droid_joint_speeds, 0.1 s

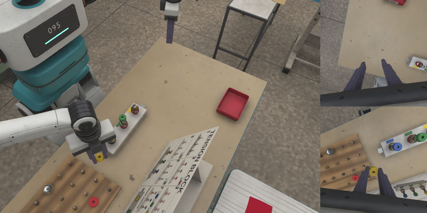R joints 105 41 -105 101 -80 82 -96, 463 -186 117, 0 0 -100, 44 90 0, 27. L joints 122 73 -103 114 106 -102 71, 374 351 219, 0 0 -100, 49 -87 0, 50. Torso joints 378. Base. Camera 801 -361 915, -30 48 -83, 82 58 3

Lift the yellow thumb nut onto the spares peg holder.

[-0.06, 0.29, -0.23, 0.01, -0.12, -0.21, 0.13, 0.88, 0.00, 0.01, 0.00, 0.00, 0.00, 0.00, 0.00, 0.61, 0.001, 0.000, 0.000, 0.00]
